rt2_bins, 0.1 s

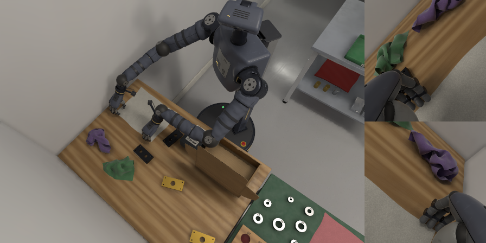R 730 -159 26, 0 0 -100, 87 50 0, 35, tips 15 22 124, 21 72 126, 4 72 125, -12 73 122, -28 75 110. L 606 72 24, -1 0 -100, -97 -25 1, 35, tips 15 -22 124, 21 -72 126, 4 -72 125, -12 -73 122, -28 -75 110. Base. Camera 586 725 1386, -13 -43 -89, -93 37 -5

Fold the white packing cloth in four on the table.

0 128 128 128 128 128 128 162 128 128 128 128 128 128 128 128 128 128 128 128 128 128 128 128 128 128 128 128 128 162 128 128 128 128 128 128 128 128 128 128 128 128 128 128 128 128 128 128
